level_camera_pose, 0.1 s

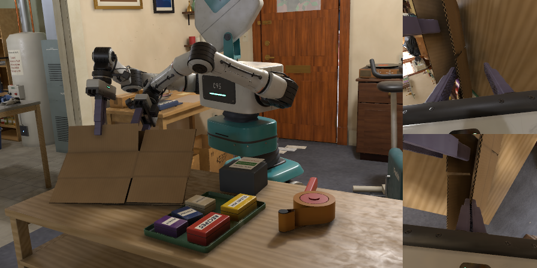R -360 330 1443, -9 94 -34, -24 -35 -91, 3. L -244 376 1462, -20 60 -77, 16 80 58, 70. Base. Camera 517, -1 24 97, 100 6 0
R410583611491594466476465409003 L439594615480560423516580558070 B500500500

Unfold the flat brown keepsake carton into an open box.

R410583611491594467476465409000 L439594615479560423516580558030
